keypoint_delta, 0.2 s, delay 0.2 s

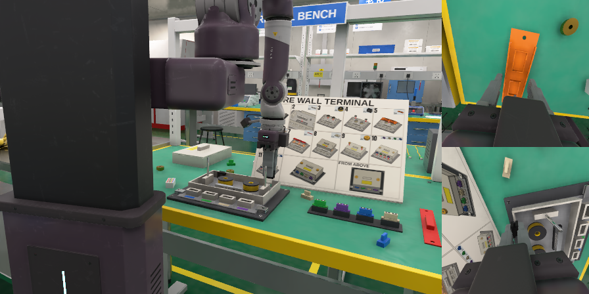R 143 249 848, -1 100 0, -47 0 -88, 14. L -329 261 967, 1 100 -1, 88 -1 -47, 56. Base. Camera 308, 0 21 98, 100 -2 0

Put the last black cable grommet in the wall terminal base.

R501500500492501488505501512 L501502500498500500498499500 B500500500
